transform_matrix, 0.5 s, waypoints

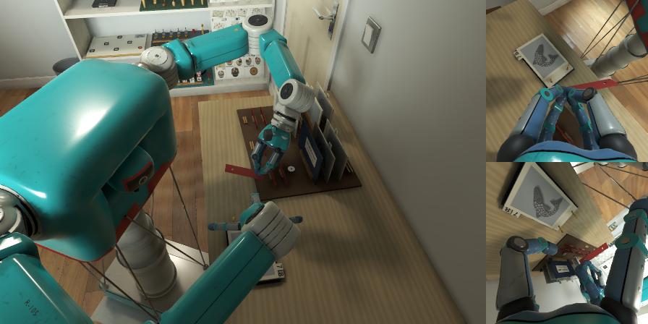R 434 -23 958, -25 51 -82, -34 75 57, 39, tips 0 -27 112, 97 0 108, 0 25 111, -96 0 109. L 392 146 935, -24 -59 -77, -76 -38 53, 0, tips 0 5 122, 6 0 122, 0 -7 123, -7 0 122. Base. Camera 527 -369 1549, -22 64 -74, 94 33 0
right matrix: -0.904 -0.344 -0.253 0.434 -0.427 0.747 0.510 -0.023 0.014 0.569 -0.822 0.958; gripper: 0.039; thumb: 0.000 -0.027 0.112; index: 0.097 0.000 0.108; middle: 0.000 0.025 0.111; ring: -0.096 0.000 0.109
left matrix: 0.607 -0.758 -0.238 0.392 -0.710 -0.383 -0.591 0.146 0.357 0.528 -0.771 0.935; gripper: 0.000; thumb: 0.000 0.005 0.122; index: 0.006 0.000 0.122; middle: 0.000 -0.007 0.123; ring: -0.007 0.000 0.122
base: 0.000 0.000 0.000

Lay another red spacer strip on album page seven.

right matrix: -0.905 -0.343 -0.253 0.434 -0.426 0.747 0.510 -0.023 0.014 0.569 -0.822 0.959; gripper: 0.037; thumb: 0.000 -0.025 0.111; middle: 0.000 0.024 0.111; ring: -0.096 0.000 0.108
left matrix: 0.842 -0.539 -0.013 0.451 -0.314 -0.471 -0.824 0.028 0.438 0.699 -0.566 0.937; thumb: 0.000 -0.016 0.106; index: -0.025 0.000 0.094; middle: 0.000 0.025 0.095; ring: 0.023 0.000 0.096
